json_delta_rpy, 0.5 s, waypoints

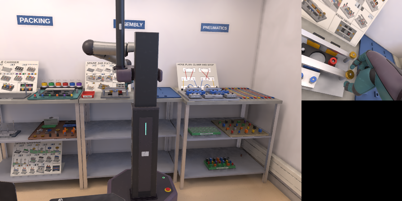R 418 92 86, 0 1 -100, 98 -19 0, 23, tips 15 21 124, 15 73 126, 7 43 73, -10 40 64, -21 39 57. Base. Camera -1489 188 472, 96 -15 -25, -15 -99 3

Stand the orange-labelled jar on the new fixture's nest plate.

{"arm": {"position": {"x": 4.9, "y": -21.5, "z": 67.4}, "thumb": {"thumb_x": -0.1, "thumb_y": 0.4, "thumb_z": 0.0}, "index": {"index_x": -0.1, "index_y": -0.8, "index_z": -0.1}, "middle": {"middle_x": 0.0, "middle_y": 0.6, "middle_z": 0.8}, "ring": {"ring_x": 0.3, "ring_y": -0.3, "ring_z": 1.5}, "little": {"little_x": 0.7, "little_y": 0.0, "little_z": 1.5}}}
